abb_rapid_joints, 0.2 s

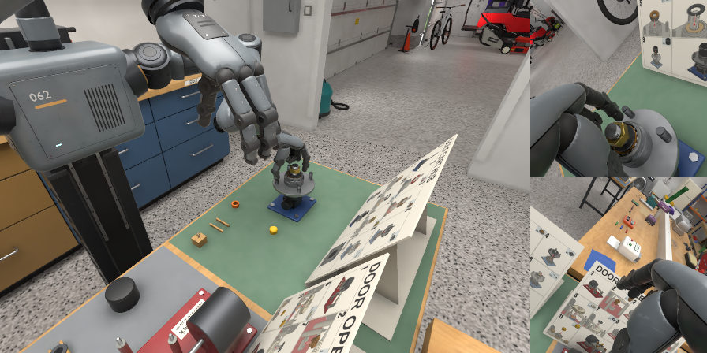R joints 99 39 -53 73 -114 95 -130, 610 21 405, 0 0 -100, 100 0 0, 96, tips 17 -13 122, 29 106 123, 6 107 125, -18 107 121. L joints 59 84 -71 131 55 -101 133, 501 331 135, 1 2 -100, -31 -95 -2, 48, tips 16 -3 123, 28 -91 125, 6 -44 75, -13 -40 66. Torso joints 682. Camera 843 -201 554, -52 64 -57, 78 63 0
T_ROB_R: MoveAbsJ [98.7,38.7,-52.5,72.7,-113.8,94.8,-130.0], vmax, fine, tool0;
T_ROB_R: g_MoveTo 96.0;
T_ROB_R: Set_thumb [16.8,-12.6,122.0];
T_ROB_R: Set_index [29.1,105.9,123.5];
T_ROB_R: Set_middle [5.6,106.9,124.6];
T_ROB_R: Set_ring [-18.0,106.8,121.1];
T_ROB_L: MoveAbsJ [58.7,84.3,-70.6,130.6,55.0,-101.5,133.1], vmax, fine, tool0;
T_ROB_L: g_MoveTo 48.3;
T_ROB_L: Set_thumb [16.4,-2.9,123.2];
T_ROB_L: Set_index [27.6,-91.3,124.9];
T_ROB_L: Set_middle [5.6,-44.1,75.3];
T_ROB_L: Set_ring [-13.1,-40.2,66.3];
Set_torso [682.1];

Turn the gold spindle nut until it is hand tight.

T_ROB_L: MoveAbsJ [59.4,81.4,-70.5,130.5,55.4,-103.9,134.8], vmax, fine, tool0;
T_ROB_L: g_MoveTo 48.4;
T_ROB_L: Set_thumb [16.4,-1.9,123.2];
T_ROB_L: Set_index [27.8,-90.9,125.1];
T_ROB_L: Set_middle [5.6,-44.5,75.5];
T_ROB_L: Set_ring [-13.2,-40.0,66.1];
